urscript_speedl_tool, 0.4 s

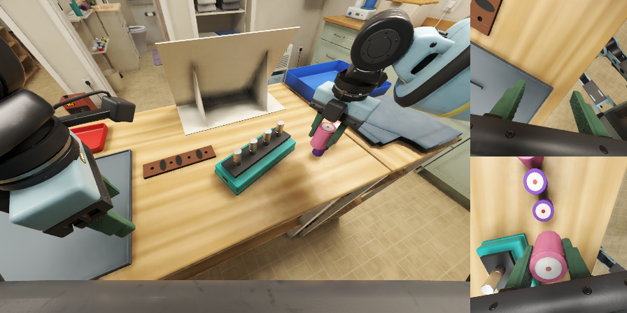R 227 284 299, 0 100 1, 66 1 -75, 39. L -184 238 91, 0 100 0, 66 0 -75, 66. Base. Head 0 51. Camera 384, 0 77 63, 100 0 0

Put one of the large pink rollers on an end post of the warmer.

speedl(in_tool([-0.119, -0.063, -0.119, 0.00, 0.00, 0.00]), a=5) # right
rq_move(177) # right
speedl(in_tool([0.000, 0.000, 0.000, 0.00, 0.00, 0.00]), a=5) # left
rq_move(101) # left
set_base([0.000, 0.000, 0.000])
set_head([0.00, 0.00])
